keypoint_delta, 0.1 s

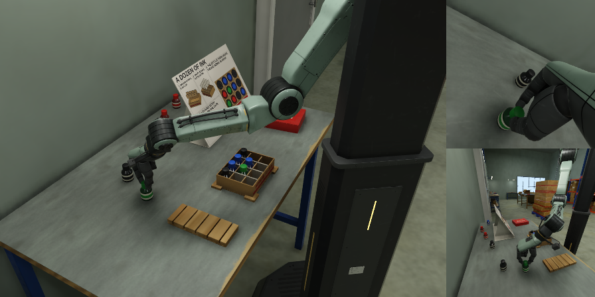R -258 775 962, 0 100 0, -63 0 78, 8, tips 19 36 148, 21 74 150, 8 53 85, -14 49 75. Base. Camera 842, -1 56 83, 100 1 0

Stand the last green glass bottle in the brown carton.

R503476501495500506504500494t501515496i502486496m500500496r500500498 B500500500
